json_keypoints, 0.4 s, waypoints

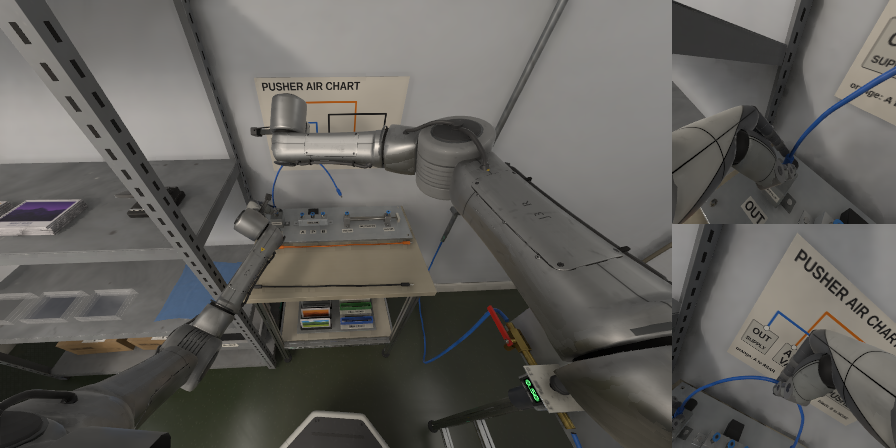R 805 164 324, 26 2 -97, 96 7 26, 0, tips 17 43 135, 18 56 136, 7 49 67, -11 46 60. L 791 285 101, 68 -40 -62, -50 -87 0, 5, tips 16 -36 134, 17 -66 135, 7 -49 68, -11 -46 60. Base. Head 3 44. Camera 139 6 668, 71 4 -70, 5 -100 0
{"right": {"points": [774.1, 161.9, 440.3, 795.4, 163.5, 321.8, 814.7, 164.8, 327.0], "thumb": [17.2, 42.7, 134.7], "index": [17.8, 55.9, 135.8], "middle": [6.9, 48.7, 67.4], "ring": [-10.9, 46.3, 60.0]}, "left": {"points": [709.8, 332.4, 175.0, 784.9, 273.8, 101.0, 797.6, 295.7, 100.9], "thumb": [16.1, -35.6, 134.1], "index": [17.1, -65.6, 135.4], "middle": [7.1, -48.6, 68.0], "ring": [-10.7, -46.1, 60.3]}, "base": [0.0, 0.0, 0.000], "head": [0.054, 0.769]}

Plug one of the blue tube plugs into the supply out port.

{"right": {"points": [774.1, 161.0, 440.7, 794.8, 163.1, 322.1, 814.7, 164.4, 327.4], "thumb": [18.6, 57.3, 130.4], "index": [20.0, 42.7, 131.5], "middle": [6.9, 48.4, 67.7], "ring": [-10.9, 46.2, 60.3]}, "left": {"points": [709.3, 331.7, 174.9, 780.4, 266.2, 100.6, 801.8, 303.4, 100.7], "thumb": [14.6, -23.6, 134.1], "index": [16.6, -78.0, 135.3], "middle": [7.1, -48.1, 76.1], "ring": [-10.7, -44.0, 70.7]}, "base": [0.5, -0.1, 0.000], "head": [0.042, 0.755]}
